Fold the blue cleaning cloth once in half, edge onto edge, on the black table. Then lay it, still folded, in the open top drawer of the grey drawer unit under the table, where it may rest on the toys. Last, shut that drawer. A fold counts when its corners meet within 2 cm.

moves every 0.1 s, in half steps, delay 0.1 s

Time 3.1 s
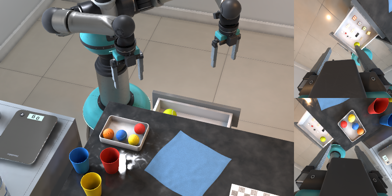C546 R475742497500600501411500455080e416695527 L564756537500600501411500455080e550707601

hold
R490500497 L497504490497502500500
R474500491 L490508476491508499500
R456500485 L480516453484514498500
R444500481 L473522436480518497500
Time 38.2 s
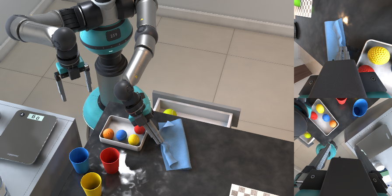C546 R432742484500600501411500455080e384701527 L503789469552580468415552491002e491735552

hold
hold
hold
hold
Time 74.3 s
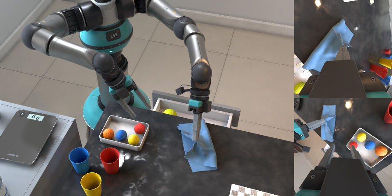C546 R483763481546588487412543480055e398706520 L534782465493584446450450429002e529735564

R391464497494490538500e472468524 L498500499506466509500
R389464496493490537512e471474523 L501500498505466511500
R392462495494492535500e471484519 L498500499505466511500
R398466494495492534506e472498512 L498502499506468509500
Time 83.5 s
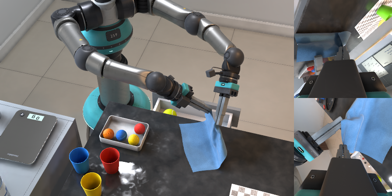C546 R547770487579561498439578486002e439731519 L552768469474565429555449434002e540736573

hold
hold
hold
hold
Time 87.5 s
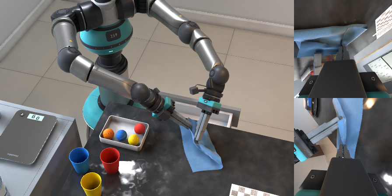C546 R530787483575565488434575492002e425728514 L535783465467569436552457426002e534743568

R516470505500500497500 L519476501496494502500
R519464504501498496500 L520472503496496502500
R522464504 L525472503496496502500
R526460504501500496500e518484506 L529468504495494504500
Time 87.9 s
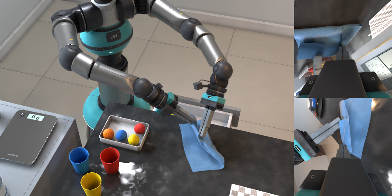C546 R533780484576564489436576491002e426727515 L539778466468567433554455429002e536740570

R531454505501500496500e521482508 L531464505495492504500
R532452504501500496500e527486510 L534460505493490502500
R534458505 L536466504493490502500
R536466504500500497500 L536474504495490504500
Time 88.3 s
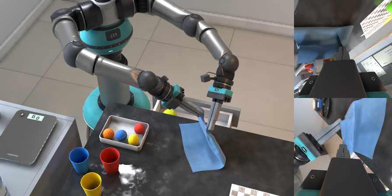C546 R539771484578562490437578492002e431724517 L546770467470563429559454434002e539737572

R534480505501500496500 L534484505496492502500
R529498504 L530498502497494498500
R529506504 L528508503498494496500
R526516504 L525518503498494496500
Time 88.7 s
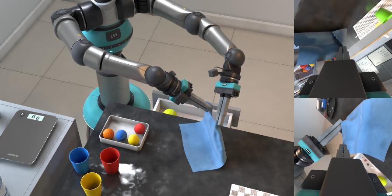C546 R547766485579560490439579492002e438725519 L553767468474561425563452439002e540736574

R522520504 L522522504
R518520503 L518524503498498499500
R514520501 L513520499498496499500
R509514501 L510512500
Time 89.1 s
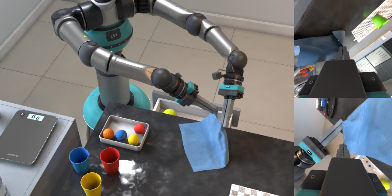C546 R551770486579560490439579492002e443729521 L558771469477560424564450442002e541739575

L502506501
R500500500
hold
hold
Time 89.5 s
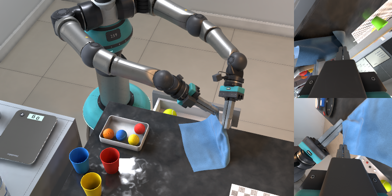C546 R553772486579560490439579492002e445730522 L559773469479560423565450443002e542740576

hold
hold
hold
hold
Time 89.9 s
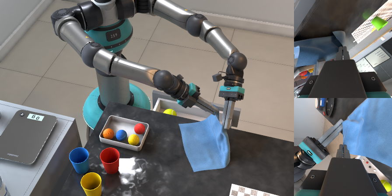C546 R553772486579560490439579492002e445730522 L559773469479560423565450443002e542740576

hold
hold
R504506501 L504506501
R509514501 L509512501500500497500
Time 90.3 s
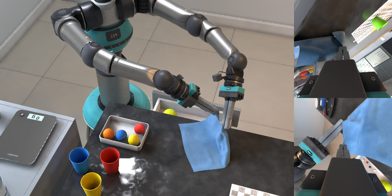C546 R553772486579560490439579492002e445730522 L559773469479560423565450443002e542740576

R510520503 L512518501
R510520500 L512518501
R507522500 L507518500500498500500
R506524502 L504520501501498498500
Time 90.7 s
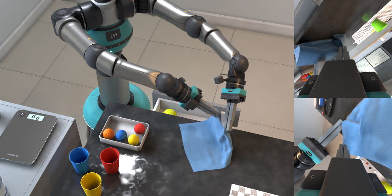C546 R555776487579560490439579492002e447733523 L561776469479560423564449443002e541741575

R503524500499500502500 L503520502
R498524499 L500520500501500498500
R491524499 L494518498501502498500
R484524498 L484518495502504497500
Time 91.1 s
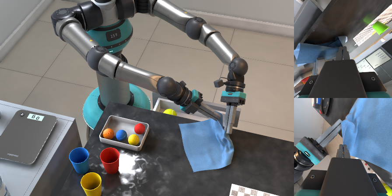C546 R555781487579561490439578492002e449736524 L561780469480561423564448443002e541743575

R480520497499500502500 L479516495502504497500
R477516498500500503500 L475514494503506500500
R471512496499500504500 L469510495503508500500
R464512496499502504500 L462506494506510499500
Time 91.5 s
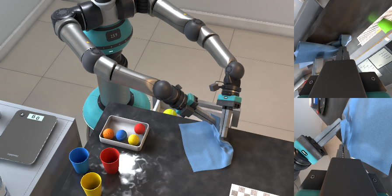C546 R550785486578562489437578492002e444736521 L557784468478563425561449439002e540745574

R459506495501502506500 L458504494507510498500
R455506494501502506500 L453502490507510498500
R456506495501500506500 L454504491507510498500
R459506495499500504500 L458504494506508499500
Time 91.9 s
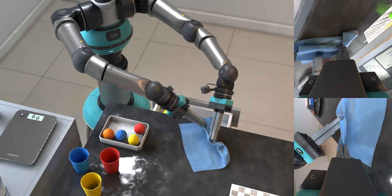C546 R541787485576564488435575492002e437732518 L547785467473567431555451432002e538744571

R462506494499500504500 L460504493504506501500
R465504497499500504500e476484492 L462502494504506501500
R468504496e479482495 L465502494504506501500
R472504497500500503500e479490495 L469502495504504501500
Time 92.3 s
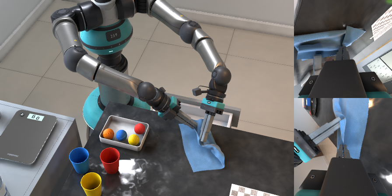C546 R533788484573567487432573492002e430729516 L539786466470569435551454428002e535744569

R475506497e481494496 L472504494504504501500
R478504496500500503500e485494497 L478502496
L487500498502502501500
hold
